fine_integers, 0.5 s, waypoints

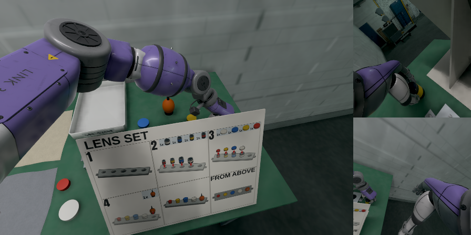R 411 -258 494, 0 0 -100, 100 0 0, 96, tips 15 -12 123, 21 106 124, 4 106 125, -13 107 122. L 515 -64 57, 0 0 -100, -12 99 0, 29, tips 15 -23 125, 24 -67 125, 6 -68 126, -10 -42 56. Base. Head 12 50. Camera 140 16 540, 63 13 -77, 21 -98 0
41137,-25771,49401,22193,22197,-20,9600,1495,-1198,12308,2111,10566,12424,395,10620,12530,-1254,10669,12162,51532,-6379,5723,-1956,31323,6,2910,1527,-2338,12453,2372,-6719,12548,585,-6777,12552,-977,-4213,5648,0,0,0,2091,8736

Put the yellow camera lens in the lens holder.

41131,-25778,49395,22193,22197,-19,9600,1493,-1193,12310,2112,10562,12425,393,10616,12531,-1255,10657,12167,52366,-4694,8892,-2168,31387,-10,1374,1725,-4142,11952,2272,-5869,12297,586,-6027,12252,-1078,-4333,5610,-14,19,0,2086,8732
